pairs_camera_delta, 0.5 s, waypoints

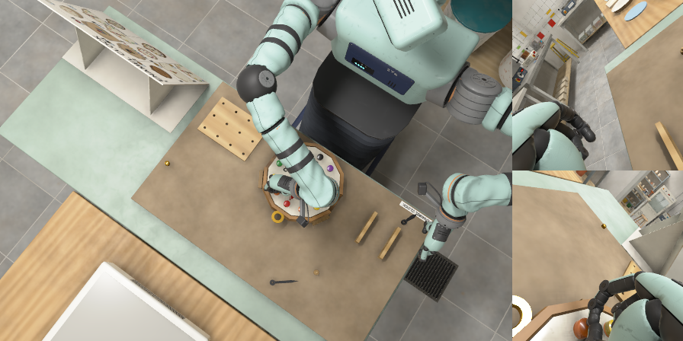R 59 53 1257, -1 24 97, -86 -49 11, 0, tips 14 34 90, 20 40 90, 5 38 53. L 413 178 1144, -1 25 97, 27 -93 24, 24, tips 14 -14 90, 13 -65 92, 5 -36 62. Base. Camera 1289, 1 -24 -97

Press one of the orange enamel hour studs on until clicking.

R: position x=+1 y=+3 z=+1 rotation rx=-0.3 ry=+0.0 rz=-0.1 grip=+1 thumb thumb_x=+2 thumb_y=+5 thumb_z=-3 index index_x=-2 index_y=-4 index_z=-2 middle middle_x=+0 middle_y=+0 middle_z=+0 | L: position x=+0 y=+0 z=+0 grip=+1 thumb thumb_x=+0 thumb_y=+0 thumb_z=+0 index index_x=+0 index_y=+0 index_z=+0 middle middle_x=+0 middle_y=+0 middle_z=+0 | base forward=+0 left=+0 turn_left=+0.0
